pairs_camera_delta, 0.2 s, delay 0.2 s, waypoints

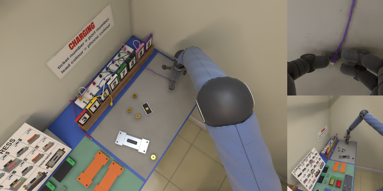R 181 -87 1146, -2 36 93, 30 -89 34, 20, tips 0 -22 158, 15 20 160, -15 20 160. Base. Camera 1880, 1 -35 -94

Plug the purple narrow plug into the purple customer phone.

position x=-2 y=-1 z=+2 rotation rx=-1.8 ry=+0.1 rz=+3.3 grip=-4 thumb thumb_x=+0 thumb_y=+4 thumb_z=-1 index index_x=+0 index_y=-1 index_z=-1 middle middle_x=+0 middle_y=-2 middle_z=-1 | base forward=+0 left=+0 turn_left=+0.1
